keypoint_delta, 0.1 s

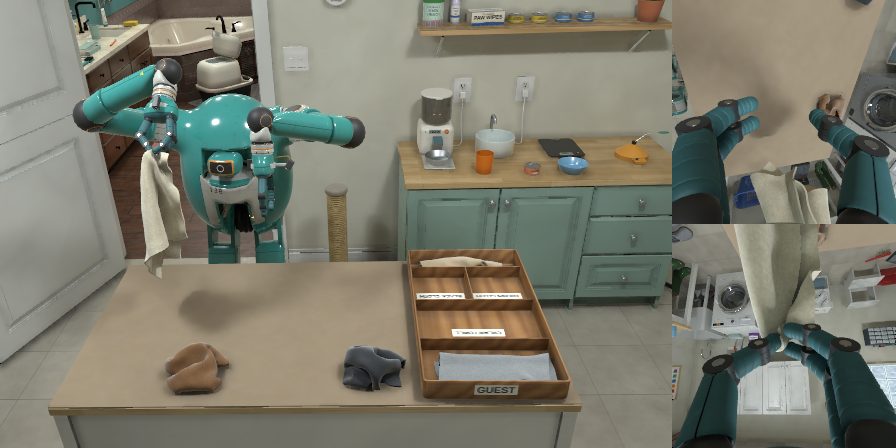R -478 577 1449, -7 65 -76, 100 0 -10, 0, tips 0 -10 143, 12 7 145, -12 7 145. L -216 762 1476, -1 97 -26, 0 -26 -97, 53, tips 0 35 146, 12 -34 146, -12 -34 146. Base. Camera 1878, -2 48 87, 100 3 0

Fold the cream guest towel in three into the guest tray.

R500500500504500500496500501t500518491i500486494m500486493 L500500500500499496500501504t500500500i500500500m500500500 B500500500
